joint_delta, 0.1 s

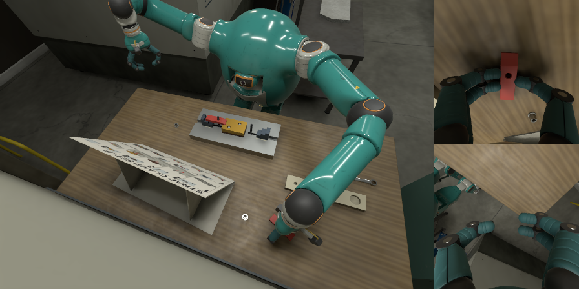R joints 129 114 -71 124 121 -107 83, 338 -369 164, 0 0 -100, 77 -64 0, 36, tips 0 -27 129, 12 26 131, -12 25 131. L joints 113 69 -85 64 -78 87 1, 630 365 2, 0 0 -100, 95 -31 0, 19, tips 0 21 129, 12 -16 130, -12 -16 130. Torso joints 378. Base. Camera 793 299 660, -42 -34 -84, -51 86 -9

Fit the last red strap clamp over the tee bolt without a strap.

R500500500500500500500499t500499500i500500500m500501500 L505501501499500506495485t500494498i500505498m500505498 B500500500
